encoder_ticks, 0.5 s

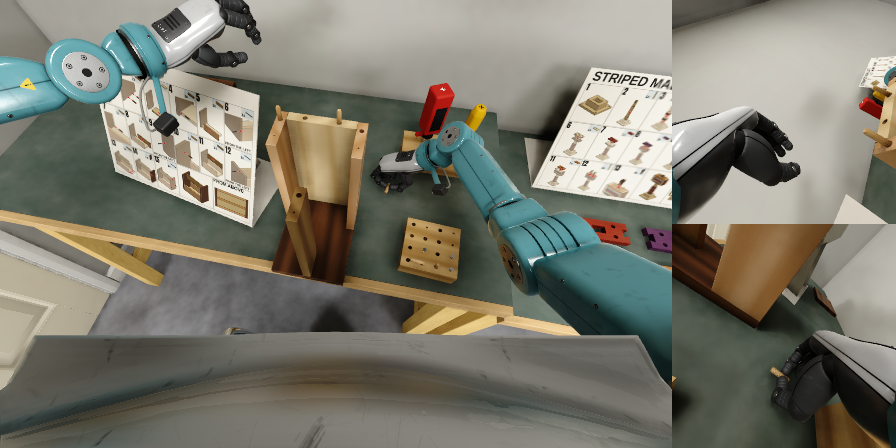R joints 42 8 -21 44 58 -62 -70, 545 -134 801, -1 5 -100, 42 91 4, 0, tips 18 38 106, 19 56 107, 6 45 64. L joints 86 59 -97 106 -71 -7 139, 575 144 1149, 64 -42 -65, -33 62 -72, 21, tips 15 -29 124, 21 -65 126, 4 -65 126. Torso joints 391. Base. Head 0 62. Camera 106 0 1428, 47 0 -88, 0 -100 0
2527,2144,1804,2546,2707,1341,1257,0,18,38,106,19,56,107,6,45,64,3031,2714,949,3250,1245,1967,3626,21,15,-29,124,21,-65,126,4,-65,126,391,0,0,2048,2048,2755

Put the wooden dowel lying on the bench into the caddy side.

2526,2146,1803,2556,2705,1337,1265,0,18,41,105,19,54,106,6,44,65,3031,2714,949,3250,1245,1967,3626,21,15,-29,124,21,-65,126,4,-65,126,391,0,0,2048,2049,2754
